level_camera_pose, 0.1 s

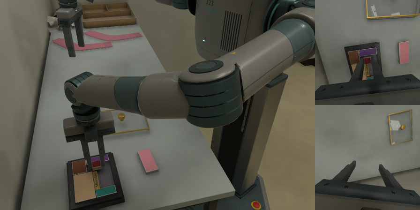R -322 450 1027, 1 100 0, -13 0 -99, 90. L -182 616 571, 0 100 0, 95 0 30, 27. Base. Camera 1465, 0 58 82, 100 0 0
R420613507501600500487500401090 L455654393500600500595500530027 B500500500

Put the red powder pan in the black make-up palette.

L454655393500600499595500530022
